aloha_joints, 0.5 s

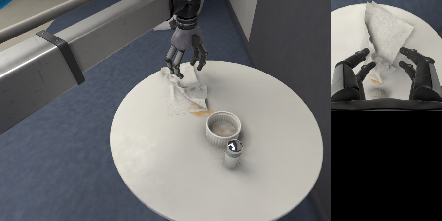R joints -51 236 231 1 -91 18, 646 728 55, -2 -1 -100, 85 53 -3, 66, tips 18 -46 147, 18 37 147, -18 38 147, -18 -36 147. Torso joints 721. Camera 629 147 492, -9 67 -74, 99 2 -10
[-0.882, 0.236, 0.231, 0.011, -1.596, 0.319, 0.53, 0.018, -0.046, 0.147, 0.018, 0.037, 0.147, -0.018, 0.038, 0.147, -0.018, -0.036, 0.147, 0.721]

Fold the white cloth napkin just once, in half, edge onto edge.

[-0.878, 0.233, 0.229, -0.004, -1.597, -0.238, 0.20, 0.018, -0.025, 0.147, 0.018, 0.013, 0.147, -0.018, 0.014, 0.147, -0.018, -0.013, 0.147, 0.721]
